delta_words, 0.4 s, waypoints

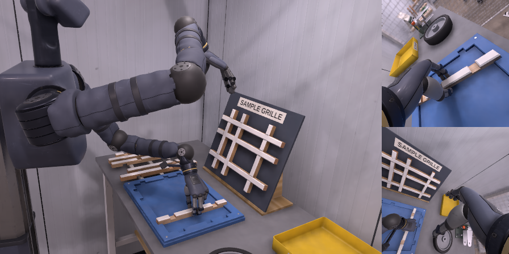R 83 220 1035, 0 100 0, 97 0 26, 96, tips 15 -12 123, 21 106 124, 4 106 125, -13 107 122, -28 104 102. L 30 691 1029, -1 100 -1, -48 0 88, 28, tips 15 -25 124, 24 -68 125, 7 -68 125, -10 -42 57, -22 -41 52. Camera 712, 1 33 95, 100 -3 0

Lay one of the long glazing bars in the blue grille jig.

R right 0 L left 1 up 28 away 2 tipright 1 open 1t500501500i500500500m500500500r500501507l500502506
